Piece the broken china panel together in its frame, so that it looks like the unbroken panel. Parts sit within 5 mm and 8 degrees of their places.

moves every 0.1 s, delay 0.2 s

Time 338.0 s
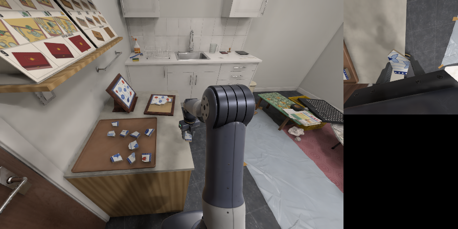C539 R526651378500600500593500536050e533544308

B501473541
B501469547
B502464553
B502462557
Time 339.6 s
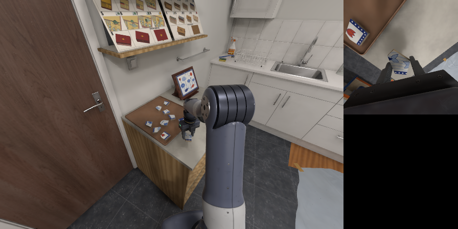C539 R526650378500600500593500536050e532544308

B504448580
B504449578
B504450576
B503452573
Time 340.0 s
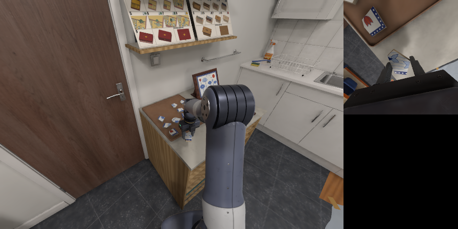C539 R526650378500600500593500536050e533544308

B503454570
B503457565
B502459561
B502463555
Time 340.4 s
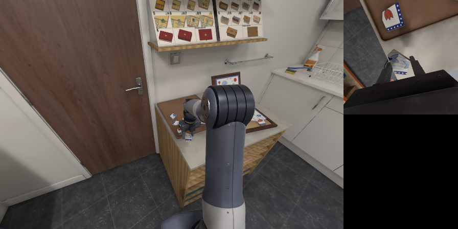C539 R526650378500600500593500536050e532544308

B502467551
B501471545
B500475538
B500478533
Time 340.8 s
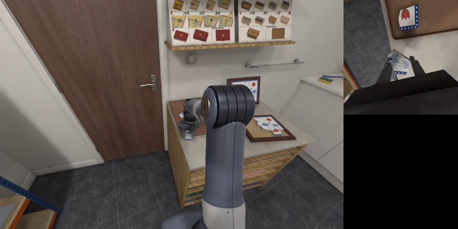C539 R526651378500600500593500536050e532544308

B501483526
B501487520
B500491513
B500496506
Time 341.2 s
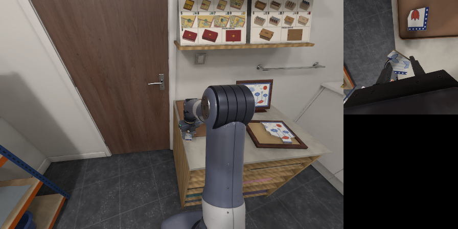C539 R526651378500600500593500536050e532544308

B500496501
B500487500
B501475500
B501464500
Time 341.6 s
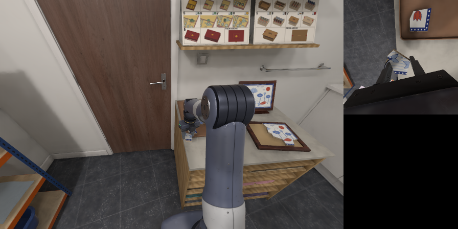C539 R527650378501600500593499536050e533544308

B502455499
B502447499
B502442500
B502437500
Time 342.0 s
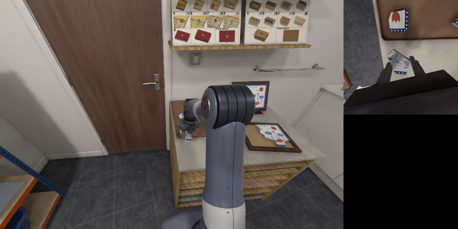C539 R526651378500600500593500536050e533544308

B502435500
B502436500
B502438500
B502444500
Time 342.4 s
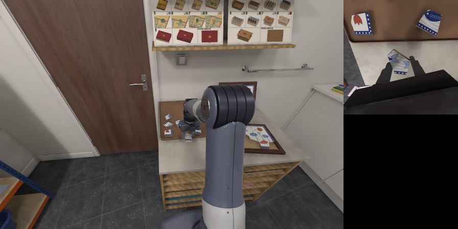C539 R526651378500600500593500536050e532544308

B501451500
B501460499
B501469499
B501480500
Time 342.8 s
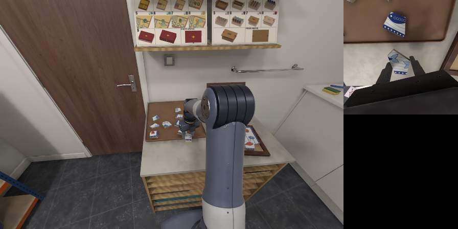C539 R526651378500600500593500536050e532544308

hold
hold
hold
hold
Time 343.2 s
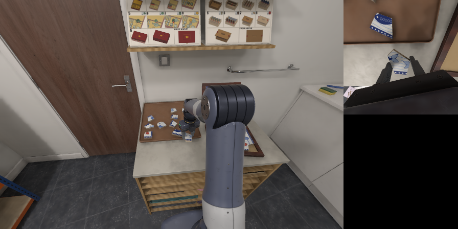C539 R526651378500600500593500536050e532544308

hold
R507499499
R515499499
R528499497
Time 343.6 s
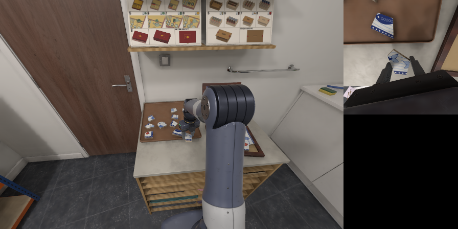C539 R527651378500600500593500536050e533544308

R539500496
R547501494
R550502493
R551501493
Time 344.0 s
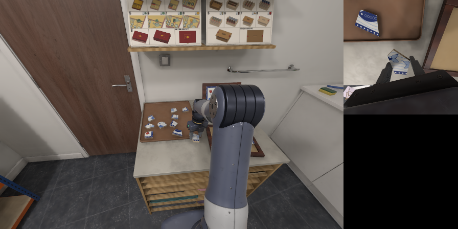C539 R543651376500600500593500536050e539543307

R551500494
R552501495
R552502495
R551500495
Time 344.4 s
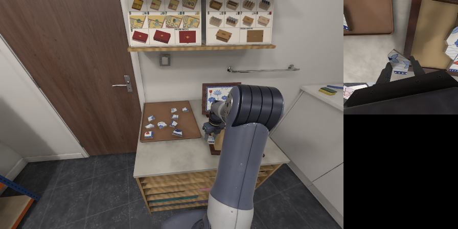C539 R565652374500600500593500536050e549544307

R550500495
R547503495
R543507495
R535508496
